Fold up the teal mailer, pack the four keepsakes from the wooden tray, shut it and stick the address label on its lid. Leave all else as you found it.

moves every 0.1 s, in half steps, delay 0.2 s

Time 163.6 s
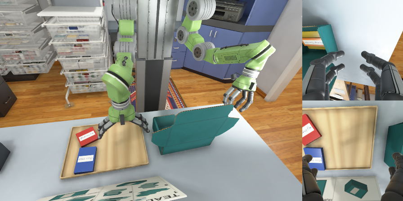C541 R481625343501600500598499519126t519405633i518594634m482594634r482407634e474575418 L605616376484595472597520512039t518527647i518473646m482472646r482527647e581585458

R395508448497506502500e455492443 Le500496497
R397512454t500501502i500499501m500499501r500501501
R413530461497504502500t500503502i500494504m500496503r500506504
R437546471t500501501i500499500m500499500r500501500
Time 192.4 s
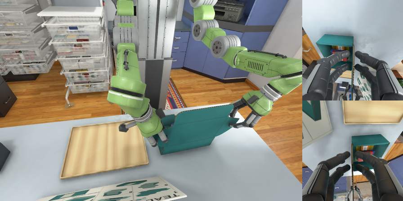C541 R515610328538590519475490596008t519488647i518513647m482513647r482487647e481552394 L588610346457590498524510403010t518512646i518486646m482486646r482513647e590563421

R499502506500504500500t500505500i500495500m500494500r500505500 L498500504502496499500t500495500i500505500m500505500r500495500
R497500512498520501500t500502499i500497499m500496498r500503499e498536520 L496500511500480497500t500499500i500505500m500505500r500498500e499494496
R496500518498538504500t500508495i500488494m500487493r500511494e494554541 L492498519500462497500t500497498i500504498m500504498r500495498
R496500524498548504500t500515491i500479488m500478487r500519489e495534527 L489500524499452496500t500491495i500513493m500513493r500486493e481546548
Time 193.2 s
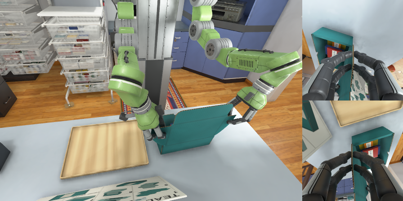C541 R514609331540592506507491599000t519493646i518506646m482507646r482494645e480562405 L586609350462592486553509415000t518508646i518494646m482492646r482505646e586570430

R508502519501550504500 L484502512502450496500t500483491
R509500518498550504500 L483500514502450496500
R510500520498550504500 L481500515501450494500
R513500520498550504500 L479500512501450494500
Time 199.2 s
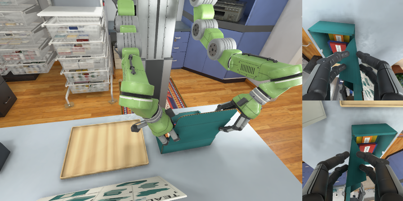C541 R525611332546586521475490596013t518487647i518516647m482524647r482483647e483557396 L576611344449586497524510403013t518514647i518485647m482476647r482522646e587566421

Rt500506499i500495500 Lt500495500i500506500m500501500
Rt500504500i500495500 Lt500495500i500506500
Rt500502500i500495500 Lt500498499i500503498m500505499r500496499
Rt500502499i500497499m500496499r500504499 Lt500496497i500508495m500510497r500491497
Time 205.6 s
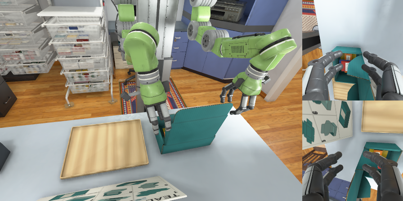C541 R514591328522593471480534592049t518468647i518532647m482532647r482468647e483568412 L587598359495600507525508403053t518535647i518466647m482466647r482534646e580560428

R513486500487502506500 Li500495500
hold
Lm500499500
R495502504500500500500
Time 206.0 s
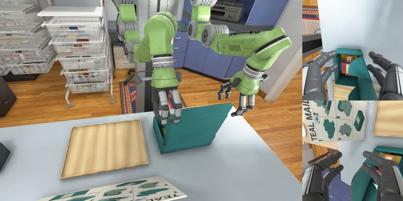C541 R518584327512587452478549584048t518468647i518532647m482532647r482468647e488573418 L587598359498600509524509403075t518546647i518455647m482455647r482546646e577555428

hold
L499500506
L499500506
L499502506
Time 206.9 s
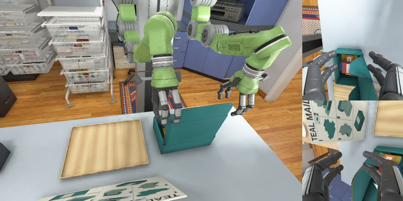C541 R518584327512587452478549584048t518468647i518532647m482532647r482468647e488573418 L586598360498600509524509403076t518546647i518454647m482454647r482546646e577555429

R573496534t500505500i500495500m500495500r500505500
R571496528500502500500t500507500i500494500m500494500r500506500
R562496520t500508501i500497501
R551498513t500504500i500496500m500495500r500504500
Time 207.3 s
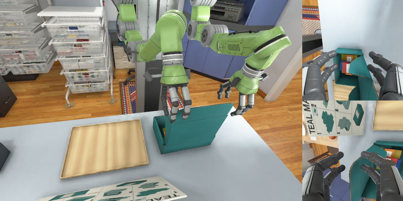C541 R527584331511587452479549584038t518473646i518527646m482526646r482474646e493573420 L586598360498600509524509403076t518546647i518454647m482454647r482546646e577555429

R531500507t500504500i500496500m500495500r500505500
Ri500495500
Rt500504499i500495499m500496499r500505499
Rt500502500i500499500m500498500r500501500
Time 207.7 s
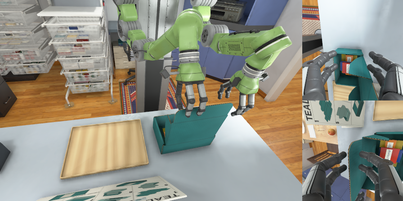C541 R537583334511587452479549584028t518479646i518523646m482522646r482477646e498571420 L587598360498600509524509403076t518546647i518454647m482454647r482546646e577555429

Rt500504500i500496500m500496500r500504500
hold
Rt500504500i500496500m500496500r500504500
Rt500504500i500496500m500496500r500504500
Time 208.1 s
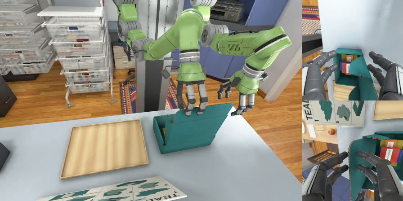C541 R538583334511587452479549584020t518483646i518519646m482518646r482482646e498571420 L586598360498600509524509403076t518546647i518454647m482454647r482546646e577555429

Rt500504500i500496500m500496500r500504500
Rt500504500i500496500m500496500r500504500
Rt500504500i500496500m500496500r500504500
Rt500504500i500496500m500496500r500504500
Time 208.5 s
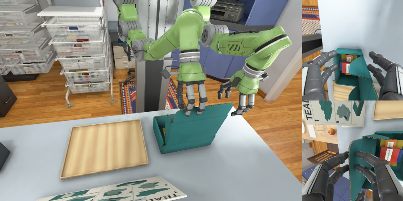C541 R538583334511587452479549584010t518488646i518514646m482513646r482486646e498571420 L586598360498600509524509403076t518546647i518454647m482454647r482546646e577555429

Rt500499500i500496500m500500501r500504500
R498502504497500500500i500501500m500501500r500504500
R498506507485500497500t500503499i500496499m500495499r500503499
R497510510471500492500t500511496i500488495m500486494r500511495
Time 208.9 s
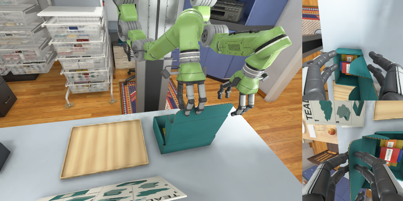C541 R538583334511587452479549584005t518490647i518511647m482511647r482490646e498571420 L586598360498600509524509403076t518546647i518454647m482454647r482546646e577555429

R496516514464500490500t500516493i500479490m500479489r500520489
R495520517463500491500t500517492i500478488m500477488r500523487
R499528521463500491500r500522488
R501536524463500491500i500479489m500479489
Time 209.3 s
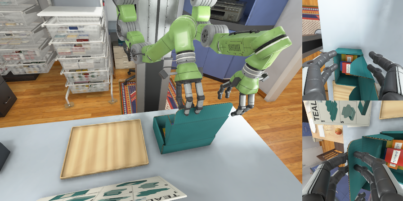C541 R538584335515578439482563575002t518491646i518509646m482509646r482491646e494579428 L586598360498600509524509403076t518546647i518454647m482454647r482546646e577555429

R503544526465500492500i500481491m500480490
R500550526469500493500i500483492m500482491
R500554526472500494500
R498552527475500494500
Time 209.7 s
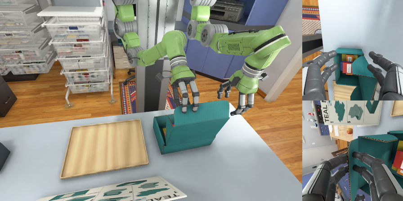C541 R537587339519559421486581557000t518492646i518506644m482506645r482492646e487591442 L586598360498600509524509403076t518546647i518454647m482454647r482546646e577555429

R498546530478500495500
R496542531479500496500i500482490m500481490r500519491
R498538532482498496500
R498538532486498498500i500480489m500480489r500517492
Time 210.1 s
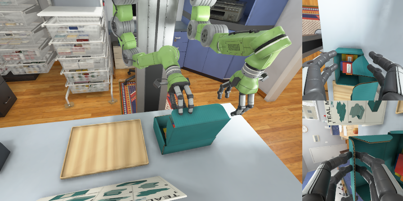C541 R537594343520544413490590543000t518494645i518507646m482507646r482494644e479597455 L586598360498600509524509403076t518546647i518454647m482454647r482546646e577555429

R498538532489498499500
R496538531490500497500t500512494i500479488m500478488
R496538531490500497500
R496538531492500499500
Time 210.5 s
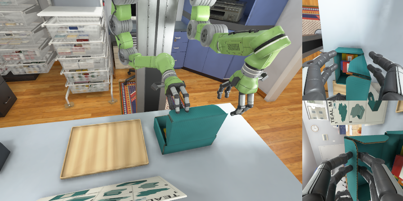C541 R536599349522532408492595531000t518494645i518508646m482508647r482493644e472599464 L586598360498600509524509403076t518546647i518454647m482454647r482546646e577555429

R498532520
hold
R501520502
hold
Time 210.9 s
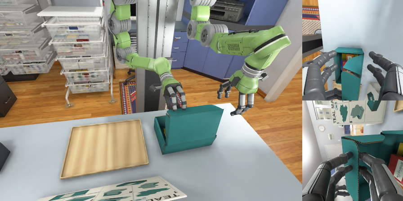C541 R534603355523522405495597522000t519495645i518509647m482509647r482492644e467600469 L586598360498600509524509403076t518546647i518454647m482454647r482546646e577555429

L495504497
Rt500511495m500476486r500518493 L465508484e487488490
Re503502498 L434508471500502500500t500497500i500502500m500502500r500497500e474480477
L417504459500504500500i500505500m500505500r500495500
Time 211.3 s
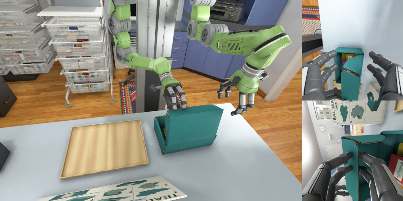C541 R534603355523522405495597522000t519495645i518509647m482509647r482492644e467600469 L586597360498600509524509403076t518546647i518454647m482454647r482546646e577554428

L415508460t500498500i500502500m500502500r500498500
Ri500477487r500517494 L427504468498502501500t500499500i500502500m500502500r500498500
L444510483t500494499i500508499m500507499r500492499
L470510498t500495500i500505500m500505500r500495500
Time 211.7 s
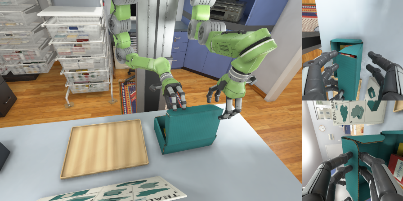C541 R534603355523522405495597522000t519494645i518509647m482509647r482492644e467600469 L570598353499600509523509403070t518544647i518457647m482457647r482543646e571550422

L492508506t500494500i500505500m500505500r500495500
L500510510t500495500i500505500m500505500r500495500
Ri500477486m500476485 L502510509t500495500i500505500m500505500r500495500
Lt500499500i500501500m500501500r500499500
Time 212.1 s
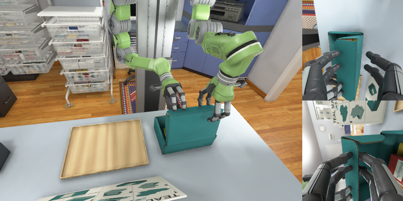C541 R534603355523522405495598522000t519494645i518509647m482509647r482492644e467600469 L563599351498600509522509403060t518539646i518462646m482462647r482538646e567551421

Lt500496499i500506499m500507499r500494499
Rt500511495m500475484r500516494 Lt500498500i500502500m500502500r500498500
Lt500493500i500507500m500505500r500493500
Lt500496501i500499501m500499501r500496501
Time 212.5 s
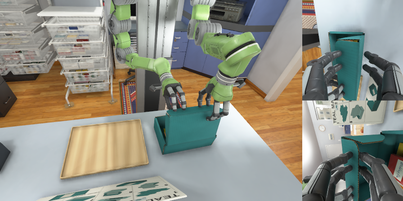C541 R534603355523522405495598522000t519494645i518509647m482509647r482492644e467600469 L563600352498600509522509403052t518534646i518466646m482466647r482534646e567552422

L501504502t500496500m500499500
Ri500476485r500515495 Lt500495500m500499500r500496500
Lt500498499i500504499m500504499r500497499
Lt500495499i500510498m500510498r500492498
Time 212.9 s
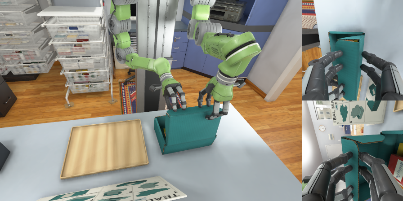C541 R534603355523522405495598521000t519494645i518509647m482509647r482492644e467600469 L563600352498600509522509403043t518528647i518468647m482468647r482528646e567552422

Lm500510498
hold
hold
hold
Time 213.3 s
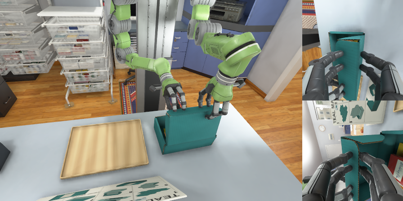C541 R534603355523522405495598522000t519494645i518509647m482509647r482492644e467600469 L563600352498600509522509403039t518525646i518471646m482471646r482525646e567552422

R501510502t500505498i500487493m500486493r500508498
R501506502t500499500i500499500m500499500r500501500
R500502503i500501500m500501500r500499500
R499498506t500498500i500501499m500501499r500498500
R494496525t500498500i500501499m500501499r500497500
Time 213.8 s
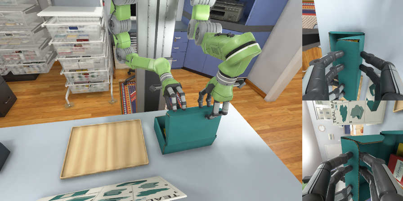C541 R534603355523523405494597522001t519494645i518511648m482510648r482492644e467600469 L563600352498600509522510403036t518525646i518472646m482472646r482524646e567552422

R485496545503500500500t500497500i500501499m500501499r500496500
R462502542513500500500t500490501i500508499m500508498r500490501 Lr500497499
R439510525524500501500t500496501i500502498m500502497r500496501
R419518500536500500500t500492501i500506498m500505497r500491502
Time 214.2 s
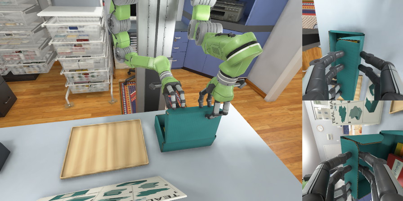C541 R533603359523525406494597524007t519491645i518515648m482516649r482490644e464600471 L563600352498600509522510403035t518524646i518473646m482471646r482521645e567551422

R412524482544500501500t500493501i500505500m500504500r500493502
R415524473548500500500i500504500r500495501 Li500502500
R420522469550498502500
R419520462550494502500t500498500r500499500 Lt500495499i500505499m500508499r500496499
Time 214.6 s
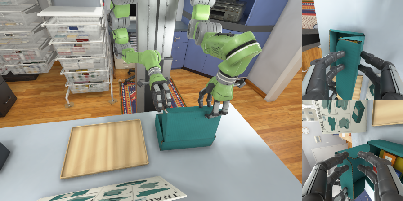C541 R520606361523542412494591542020t519484646i518519646m482520646r482482646e464597477 L563600352498600509522509403033t518525646i518475645m482472646r482521645e567552422

R418516457551494500500
R421514458552494502500 Lr500496500
R429510462548494503500
R456504476532496502500 Li500502500
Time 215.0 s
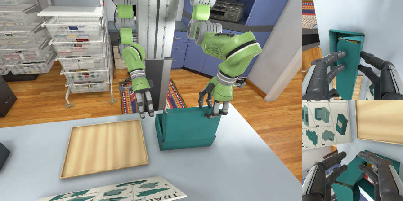C541 R503610354525569432492571570028t519478646i518522646m482522647r482478646e472595464 L563600352498600509522509403030t518524646i518477645m482474646r482520645e567552422

R482502494 Li500503499
hold
hold
hold
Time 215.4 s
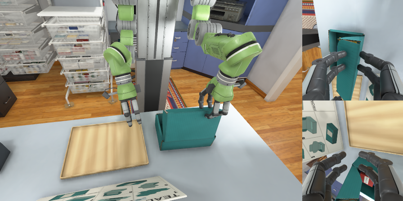C541 R491612348526585455488549586028t519478646i518522646m482522647r482478647e473590447 L563600352498600509522509403028t518523646i518478645m482475646r482519645e568552423

Li500502500r500497499
L499510511493502498500i500501500
L495516532481506495500i500502500
L491526550469508493500
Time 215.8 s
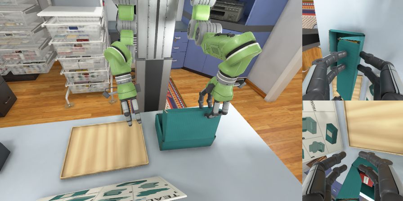C541 R491612349526586455488549586028t519478646i518522646m482522647r482478647e473590448 L563600352498600509522509403027t518523646i518479645m482475646r482519645e567552423

L489532554464506493500
L489536554464504493500
L488538550464502493500
L490540546461500492500
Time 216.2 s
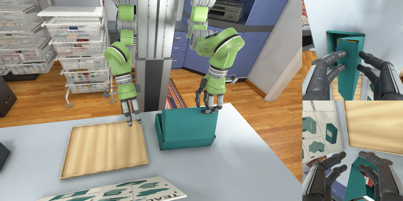C541 R491612349526586455488549586028t519478646i518522646m482522647r482478647e473590448 L561603359502600490518490402027t518521646i518478645m482476646r482519645e567565439

L489542544461500492500m500504499r500498500
L491546543461500492500t500499500i500501500r500499500
L492550539462500494500i500499500m500502500r500500501
L496552534465500494500t501500500m500501500
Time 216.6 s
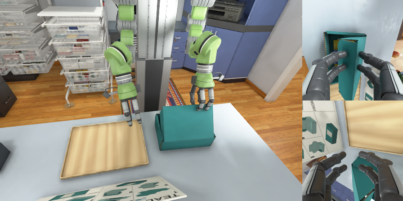C541 R491612348526586455488549586028t519478646i518522646m482522647r482478647e473590447 L560610368506593464516463408026t518521645i518479645m482477646r482519645e567580462

L499552528467500493500i500498500m500501500r500501500
L500550523471500495500t500501500i500498501m500501500
L499546518476500496500m500501500r500499500
L498536514488500497500i500500501r500499500
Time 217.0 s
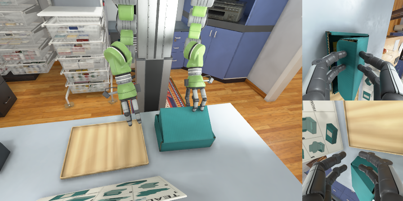C541 R491612349526586455488549586028t519478646i518522646m482522647r482478647e473590447 L559618373509583445514444418027t519522646i518478645m482476646r482520646e570589482

L499526511504500499500t500499500i500501499m500501500
L499516511515500503500t500501500i500500499m500499500r500501500
L499510511521500504500t500502500i500498499m500498500r500501500
L499512511527500505500t500502500i500497500m500496500r500502500
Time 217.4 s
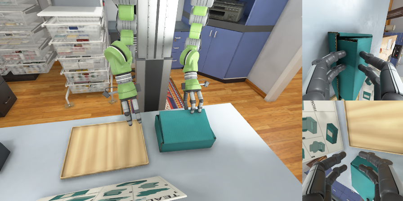C541 R491612349526586455488549586028t519478646i518522646m482522647r482478647e473590447 L558625377511576436513435425030t518523646i518477646m482475646r482522646e573590490

L499508508531500507500t500502500i500496500m500496500r500502500
L499504506535500506500t500507500i500493501m500493500r500508500
L501504504538500506500t500508500i500493501m500495500r500509499
L501504502538500506500t500508500r500508499
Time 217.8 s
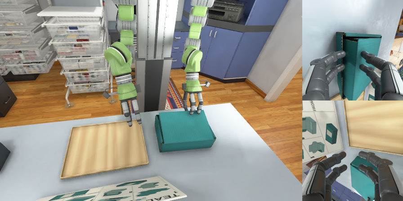C541 R491612348526586455488549586028t519478646i518522646m482522647r482478647e473590447 L558627379508586451515450415036t519526646i518475645m482472646r482526647e571589484

L500506500536500507500t500505500i500497501r500506500
L498508501536500507500r500503500
L498510501536500507500t500497500i500503500m500504500r500496500
L500510500532500505500t500491499i500511498m500510499r500488499
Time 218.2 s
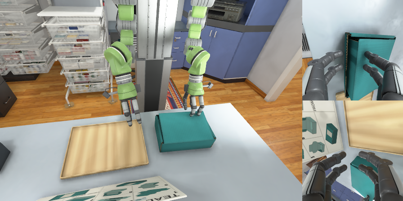C541 R491612348526586455488549586028t519478646i518522646m482522647r482478647e473590447 L558628380504597474516474405051t519535646i518468646m482467646r482536646e568585470

L500514500527500505500t500487498i500517496m500516497r500481497
L500518500522500503500t500501501i500496501m500496501r500499501
L502520499520500502500i500490502
L502516499514500502500t500508502
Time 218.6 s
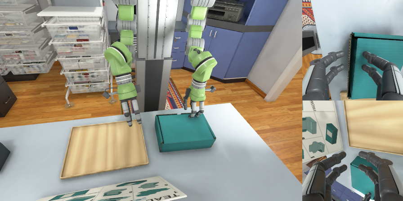C541 R491612348526586455488549586028t519478646i518522646m482522647r482478647e473590447 L558630380500600497517497401035t519528645i518477645m482476645r482528645e567580458

L501510502507500502500t500506501
Lt500507501r500506501
Lt500508501r500506501
Lt500508501r500507501
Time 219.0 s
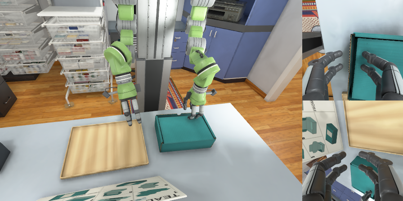C541 R491612349526585455488549586028t519478646i518522646m482522647r482478647e473590447 L558632380499600506517506402045t519529646i518468647m482468647r482528646e567577452

L501514502
L501518502t500507501r500507501
L501520502
Lt500508502r500509502
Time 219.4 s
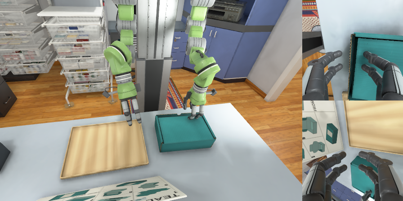C541 R491612349526585455488549586028t519478646i518522646m482522647r482478647e473590447 L558631380499600506517507402049t519532646i518467647m482467647r482531646e567577452

L501520502t500508502
Lr500509502
Lr500509502
Lt500508502r500510502
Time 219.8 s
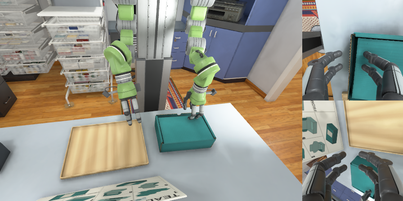C541 R491612349526585455488549586028t519478646i518522646m482522647r482478647e473590447 L558632380499600506517506402049t518532646i518467647m482467647r482531646e567577452

hold
Lt500509502r500510502
L501518502r500510502
L501516502
L503512500r500510502
L503508500r500510502
R502506499 L503506500
L501504502
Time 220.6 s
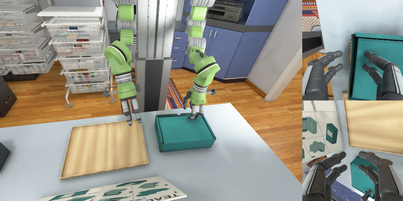C541 R491612349526585455488549586028t519478646i518522646m482522647r482478647e473590447 L558631380499600506517506402052t518536647i518467647m482467647r482534647e567577453

L501500502t500501500
L501496504t500498499r500505500
L500490503t500495499r500503500
L500488503t500494499r500496499
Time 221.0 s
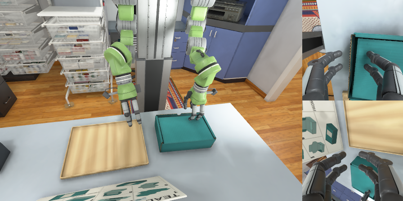C541 R491612348526586455488549586028t519478646i518522646m482522647r482478647e473590447 L558631380499600507517507402057t518540648i518467647m482467647r482539648e567577452

L498480501r500493499
L498466501r500493499
L500456503
L500454503
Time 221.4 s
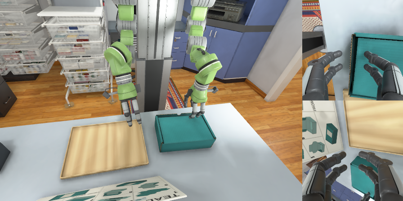C541 R491612348526586455488549586028t519478646i518522646m482522647r482478647e473590447 L558628380499600507517507402051t518534647i518467647m482467647r482537648e567575452

L500464503
L500482503
L500498503
hold
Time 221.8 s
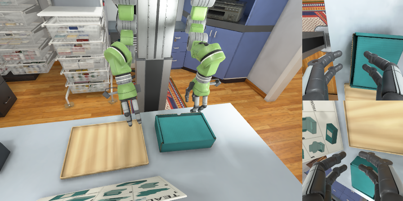C541 R491612348526586455488549586028t519478646i518522646m482522647r482478647e473590447 L558618380499600507517507402050t518534647i518467647m482467647r482533647e567571452

hold
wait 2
L503502500
hold
hold
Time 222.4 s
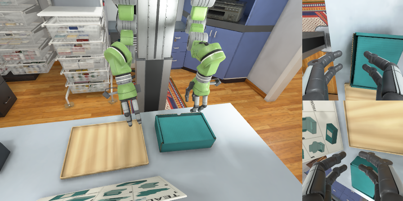C541 R491612348526586455488549586028t519478646i518522646m482522647r482478647e473590447 L558618380499600507517507402050t518534647i518467647m482467647r482533647e567570452

hold
R504516505487502503500
R505530506474506505500
R506536511468506508500
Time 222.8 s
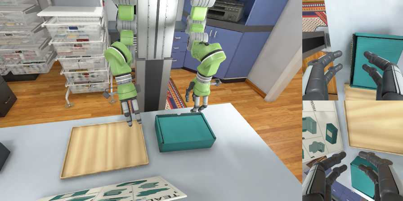C541 R491612348526586455488549586028t519478646i518522646m482522647r482478647e473590447 L558618380499600507517507402050t518534647i518467647m482467647r482533647e567570451

R503530510468506505500
R503530510468506505500
R503532508468508505500
R505534506467508506500
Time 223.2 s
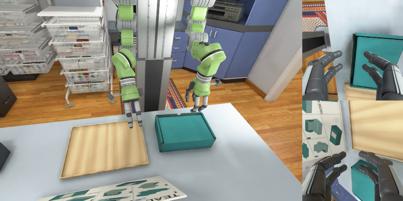C541 R492617349521578441489562578028t519478646i518522646m482522647r482478647e473595460 L558618380499600507517507402050t518534647i518467647m482467647r482533647e567570451

R503532508467506506500 L501502502
R503522508477504503500
hold
R500502503497500500500
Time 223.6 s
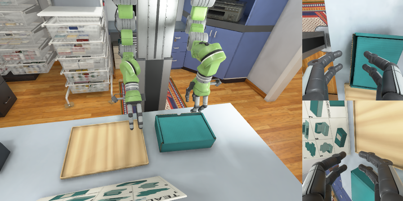C541 R492624349514561422490579561028t519478646i518522646m482522647r482478647e471598473 L558618380499600507517507402050t518534647i518467647m482467647r482533647e567570451

hold
R501502502
hold
B499497500
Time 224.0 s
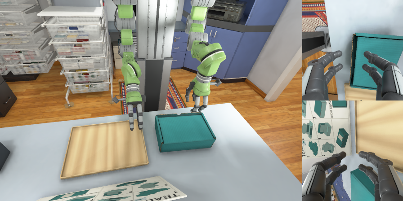C541 R492625350514558420490582557028t519478646i518522646m482522647r482478647e470598475 L558618380499600507517507402050t518534647i518467647m482467647r482533647e567570451

R500500503 B498491500
B496484501
B494478501
B492472501
